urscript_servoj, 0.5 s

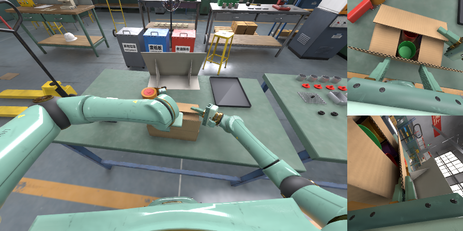R joints 20 29 -26 88 120 -36 -147, 554 -133 880, 61 78 -13, 28 -5 96, 3. L joints 80 17 -89 118 83 -114 125, 432 -2 945, 46 -9 -88, -19 -98 0, 70. Torso joints 328. Base. Head -3 52. Camera 145 -4 1357, 62 -3 -79, -6 -100 0
servoj([0.3512, 0.5147, -0.4476, 1.5380, 2.0904, -0.6286, -2.5739]) # right
rq_move(248) # right
servoj([1.3923, 0.2990, -1.5516, 2.0582, 1.4424, -1.9893, 2.1793]) # left
rq_move(93) # left
set_torso([0.328])
set_base([0.000, 0.000, 0.0000])
set_head([-0.0554, 0.9067])

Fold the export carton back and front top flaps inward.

servoj([0.3493, 0.5054, -0.4410, 1.5315, 2.0945, -0.6341, -2.5900]) # right
rq_move(254) # right
servoj([1.3550, 0.2617, -1.5010, 1.8317, 1.3534, -1.8465, 1.9362]) # left
set_base([0.000, 0.000, -0.0001])
set_head([-0.0567, 0.9069])
